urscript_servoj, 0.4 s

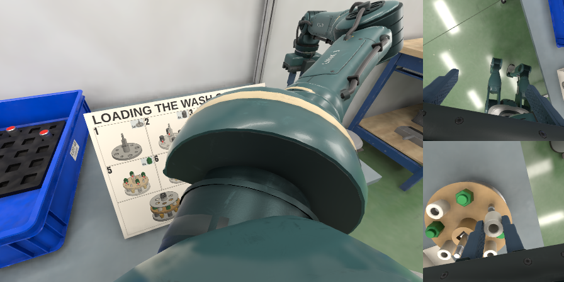R joints 60 124 -90 49 -61 82 -17, -38 -794 155, -1 -1 -100, -86 -50 1, 28. L joints 157 43 -121 99 138 -103 48, 353 220 407, 0 0 -100, 0 -100 0, 110. Torso joints 320. Base. Head -72 42. Camera 55 -80 475, 23 -71 -67, -95 -31 0
servoj([1.0486, 2.1687, -1.5738, 0.8631, -1.0725, 1.4279, -0.2960]) # right
rq_move(190) # right
servoj([2.7482, 0.7479, -2.1134, 1.7273, 2.4086, -1.8029, 0.8431]) # left
rq_move(0) # left
set_torso([0.320])
set_base([0.000, 0.000, 0.0000])
set_head([-1.2571, 0.7331])

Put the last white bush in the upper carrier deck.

servoj([1.0634, 2.1631, -1.5998, 0.8641, -1.0739, 1.4075, -0.2912]) # right
rq_move(254) # right
set_base([0.000, 0.000, 0.0002])
set_head([-1.2550, 0.7327])
